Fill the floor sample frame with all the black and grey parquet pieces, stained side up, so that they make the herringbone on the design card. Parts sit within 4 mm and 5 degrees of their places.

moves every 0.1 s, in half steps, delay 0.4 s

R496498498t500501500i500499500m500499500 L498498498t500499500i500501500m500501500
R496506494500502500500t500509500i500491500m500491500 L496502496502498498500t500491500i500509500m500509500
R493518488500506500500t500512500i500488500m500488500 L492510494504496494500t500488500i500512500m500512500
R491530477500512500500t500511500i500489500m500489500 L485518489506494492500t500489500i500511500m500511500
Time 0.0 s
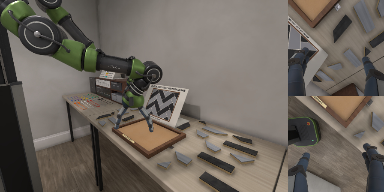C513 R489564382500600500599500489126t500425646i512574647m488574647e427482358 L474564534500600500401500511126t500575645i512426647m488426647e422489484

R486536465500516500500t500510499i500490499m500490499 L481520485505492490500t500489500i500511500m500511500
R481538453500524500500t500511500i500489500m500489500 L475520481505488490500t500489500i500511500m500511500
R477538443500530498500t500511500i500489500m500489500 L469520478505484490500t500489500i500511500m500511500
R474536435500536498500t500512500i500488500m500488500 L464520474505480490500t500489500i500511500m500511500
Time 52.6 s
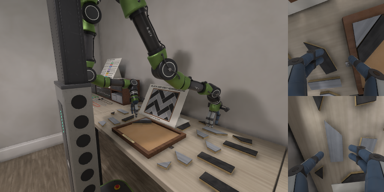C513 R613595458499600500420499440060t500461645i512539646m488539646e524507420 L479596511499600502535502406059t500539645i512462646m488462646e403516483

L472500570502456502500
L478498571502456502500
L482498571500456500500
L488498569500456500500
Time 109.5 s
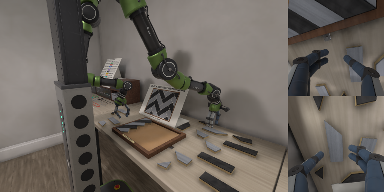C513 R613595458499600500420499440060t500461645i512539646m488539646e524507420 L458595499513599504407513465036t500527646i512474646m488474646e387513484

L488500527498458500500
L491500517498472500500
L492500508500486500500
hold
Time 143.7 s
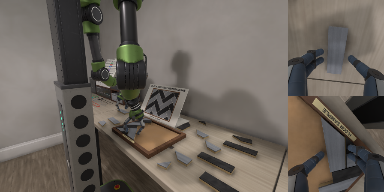C513 R481602447477597501403477509059t500462645i512537647m488537647e489510369 L447601561503600502424503435059t500539646i512462647m488462647e420516500

R492500500
R486500501
R484500501
R486498503
R488498503
R490500505
R492500502
hold
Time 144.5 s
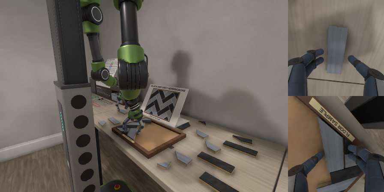C513 R480602447477597501403477509059t500461645i512538647m488538647e490510370 L447601561503600502424503435059t500539646i512462647m488462647e420516500

hold
hold
R502496498
R504492498
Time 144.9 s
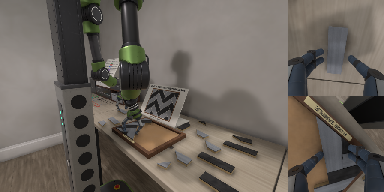C513 R478602448477597501403477509060t500461645i512538647m488538647e491511371 L447601561503600502424503435059t500539646i512462647m488462647e420516500

R504488498502500494500
R502486498501500490500
R508480498499504486500
R520476497497508484500
R536478496497516484500
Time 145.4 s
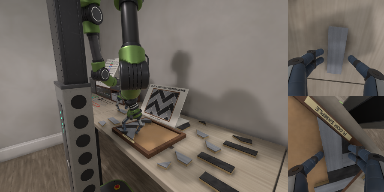C513 R478601448477597502403477509060t500461645i512538647m488538647e491511370 L447601561503600502424503435059t500539646i512462647m488462647e420516500

R550482493497522484500
R569488488497530484500
R585494483497536484500
R597496480497542488500
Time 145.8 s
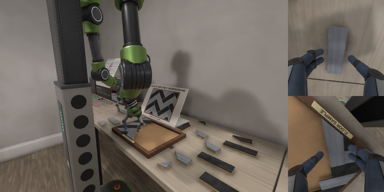C513 R480598448484599502402484511060t500461645i512538647m488538647e493510370 L447601561503600502424503435059t500539646i512462647m488462647e420516500

R601498476498544492500
R601498474500546496500
R598500468500546498500
R596502466500548498500
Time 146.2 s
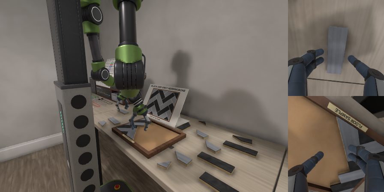C513 R494596446494600502405494530060t500461645i512538647m488538647e487510369 L447601561503600502424503435059t500539646i512462647m488462647e420516500

R594502462500548498500
R592502460500546498500
R588500457498546498500
R581500451498546498500
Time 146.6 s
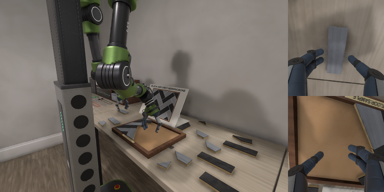C513 R512595441496600502417495556060t500461645i512538647m488538647e474511372 L447601561503600502424503435059t500539646i512462647m488462647e420516500

R579500447498548498500
R575500443500546498500
R573502440498546498500
R568502436498546498500
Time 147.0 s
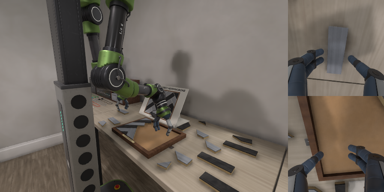C513 R528596434497600503436495577060t500461645i512538647m488538647e466513382 L447601561503600502424503435059t500539646i512462647m488462647e420516500

R564502432498548498500
R560502430498548500500
R558500426498546500500
R554500425498546500500
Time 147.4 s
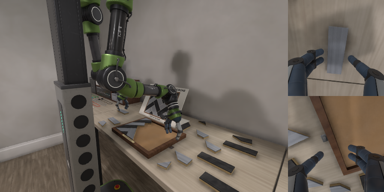C513 R541596424498600504461496592060t500461645i512538647m488538647e466515392 L447601561503600502424503435059t500539646i512462647m488462647e420516500

R549500421500546498500
R545500419500546498500
R543498415498546500500
R537498412498548500500
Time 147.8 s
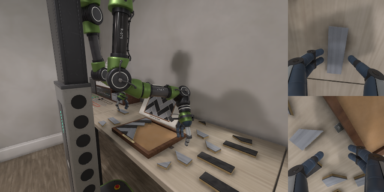C513 R551596413499600504485496599060t500461645i512538647m488538647e471516400 L447601561503600502424503435059t500539646i512462647m488462647e420516500

R533498408498548500500
R526498406498546500500
R524498402498546500500
R520498399498546500500
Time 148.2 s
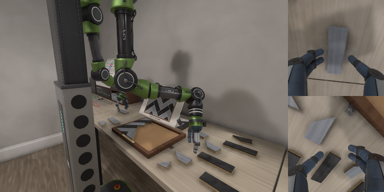C513 R561596397500600504517496598060t500461645i512538647m488538647e479517404 L447601561503600502424503435059t500539646i512462647m488462647e420516500

R518498395498546500500
R514502395498544500500
R510506397498542500500
R507510407500538500500
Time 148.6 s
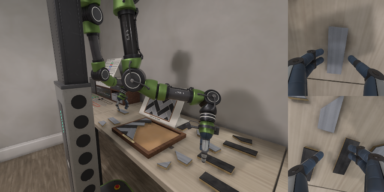C513 R566596381501600504545496589060t500461645i512538647m488538647e489517404 L447601561503600502424503435059t500539646i512462647m488462647e420516500

R503512420500530500500
R503516442498522500500
R500518460498514500500
R499514480498508500500
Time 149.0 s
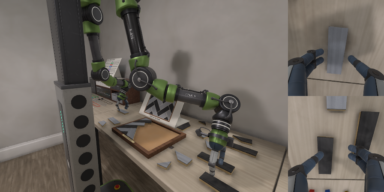C513 R568597362502600503567496574060t500461645i512538647m488538647e499516399 L447601561503600502424503435059t500539646i512462647m488462647e420516500

R498510492
hold
hold
hold
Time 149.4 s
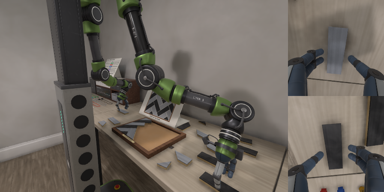C513 R569600352502600503576496565060t500461645i512538647m488538647e507514394 L447601561503600502424503435059t500539646i512462647m488462647e420516500

R496504498
R496510496
R494516496
R496520498
R496520498
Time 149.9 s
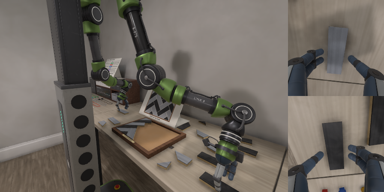C513 R569601351502600502577497564060t500461645i512538647m488538647e508513394 L447601561503600502424503435059t500539646i512462647m488462647e420516500

R496516498
R496510498
hold
hold
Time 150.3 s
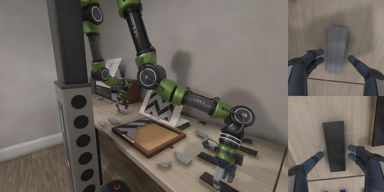C513 R569604351502600502577497564060t500461645i512538647m488538647e509513393 L447601561503600502424503435059t500539646i512462647m488462647e420516500

hold
Rt500504500i500496500m500496500
Rt500505500i500495500m500495500
Rt500505500i500495500m500495500
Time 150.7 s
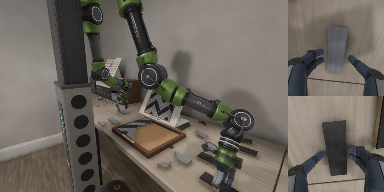C513 R568606351502600502577497564060t500461645i512538647m488538647e510513393 L447601561503600502424503435059t500539646i512462647m488462647e420516500

R498498500t500505500i500495500m500495500
Rt500505500i500495500m500495500
Rt500505500i500495500m500495500
Rt500505500i500495500m500494500
Rt500502499i500498499m500498499
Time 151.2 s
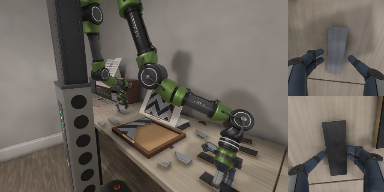C513 R568606351502600502577497564051t500465645i512533647m488533647e510513393 L447601561503600502424503435059t500539646i512462647m488462647e420516500

Rt500505499i500496499m500496499
Rt500509498i500494498m500493498
hold
Rt500509498i500493499
Rm500493499
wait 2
R498492500
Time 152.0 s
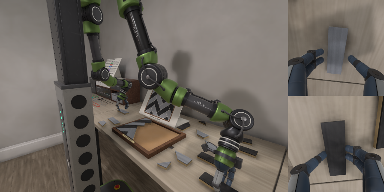C513 R568606351502600502577497564043t500469645i512530646m488530647e509513393 L447601561503600502424503435059t500539646i512462647m488462647e420516500

R498484500498502500500
R498472500
R496462502
R493454510
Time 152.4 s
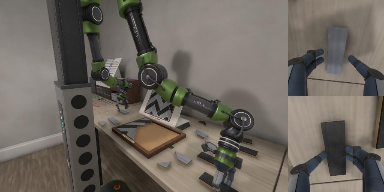C513 R568606351502600502577497564043t500469645i512530647m488530647e509513393 L447601561503600502424503435059t500539646i512462647m488462647e420516500

R489454523500502500500
R484462539500506500500
R477474555500510500500
R472486574500514500500
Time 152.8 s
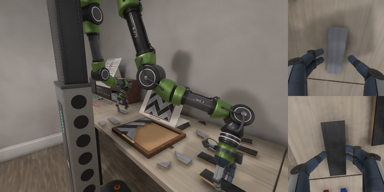C513 R568601351502600501578497563043t500469645i512530647m488530647e508513394 L447601561503600502424503435059t500539646i512462647m488462647e420516500

R465494590502516500500
R458498601502518496500
R450498605500520492500
R446498603499520490500
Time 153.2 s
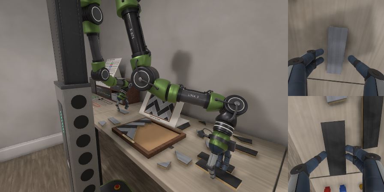C513 R566596357502600501579498561043t500469645i512530647m488530647e502515397 L447601561503600502424503435059t500539646i512462647m488462647e420516500

R444500604501520490500
R442502600503520490500
R440506600505520490500
R436504598507520490500
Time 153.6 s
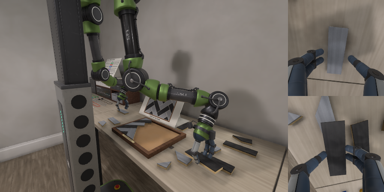C513 R560595374505600500585496552043t500469645i512530647m488530647e491517402 L447601561503600502424503435059t500539646i512462647m488462647e420516500

R434502598508520492500
R432498596510520493500
R429498594510520495500
R429498590510520499500
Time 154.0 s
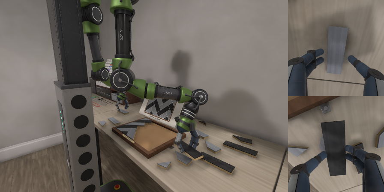C513 R548595394512599499591489540043t500469645i512530647m488530647e476517405 L447601561503600502424503435059t500539646i512462647m488462647e420516500

R427500588508520506500
R427500586507520514500
R425500587505520520500
R425500589501520522500
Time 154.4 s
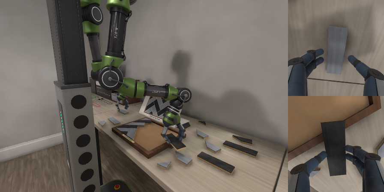C513 R536595412516599502595484528043t500470645i512530647m488530647e464515401 L447601561503600502424503435059t500539646i512462647m488462647e420516500

R425498589499520524500
R423498587500520526500
R423498583498520526500
R420500577497520524500
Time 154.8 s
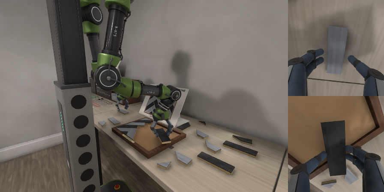C513 R525595425510599502598490517043t500470645i512530647m488530647e461514394 L447601561503600502424503435059t500539646i512462647m488462647e420516500

R420500569499520522500
R427502558501518518500
R439506550503514514500
R456508537503510510500
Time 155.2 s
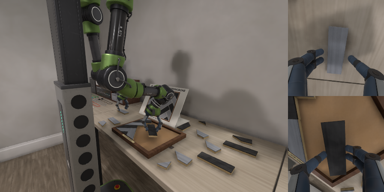C513 R509595442494600499600506503043t500470645i512530647m488529647e466515391 L447601561503600502424503435059t500539646i512462647m488462647e420516500

R469508526502508506500
R485508513
hold
R498502500
